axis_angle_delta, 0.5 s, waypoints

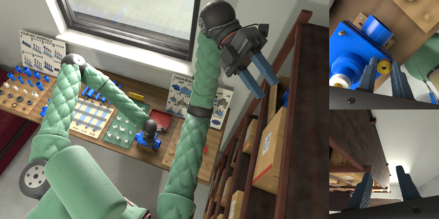R 423 -305 1091, -63 -76 -13, 4 -20 98, 40. L 582 99 116, 0 0 -100, -85 -53 0, 23. Base. Camera 46 -250 1482, 49 23 -84, 44 -90 1

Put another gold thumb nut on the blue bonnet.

right position: 0.0 0.0 0.0
left position: 0.0 0.0 -0.1; rotation: 0.53 -0.85 0.00 0.4; gripper: 3.8
